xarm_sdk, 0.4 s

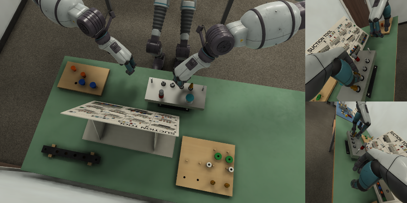R 576 -148 899, 0 0 -100, 53 85 0, 32, tips 21 32 153, 34 84 155, 9 85 154. L 624 127 925, 3 -1 -100, -71 71 -2, 0, tips 22 -44 153, 24 -71 155, 9 -56 78. Base. Camera 1052 104 1772, -35 -10 -93, -19 98 -3
right.set_servo_cartesian([576.0, -147.6, 899.4, -179.9, 0.0, 148.1])
right.set_gripper_position(229)
right.move_thumb(21.1, 32.0, 153.5)
right.move_index(33.6, 84.2, 154.8)
right.move_middle(9.0, 84.8, 154.0)
left.set_servo_cartesian([624.5, 126.6, 925.1, -178.6, 0.9, -134.9])
left.set_gripper_position(0)
left.move_thumb(21.6, -44.0, 152.9)
left.move_index(24.2, -71.0, 154.7)
left.move_middle(8.6, -56.2, 78.5)
base.move(0.0, 0.0, 0.0)

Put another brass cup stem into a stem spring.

right.set_servo_cartesian([576.1, -147.6, 899.1, -179.9, 0.0, 148.1])
right.set_gripper_position(231)
right.move_thumb(21.3, 32.0, 153.5)
right.move_index(33.6, 84.1, 154.9)
left.set_servo_cartesian([624.8, 127.5, 918.7, -178.6, 0.9, -134.9])
left.move_thumb(22.5, -52.9, 150.2)
left.move_index(26.0, -62.6, 152.0)
left.move_middle(8.6, -55.6, 79.0)
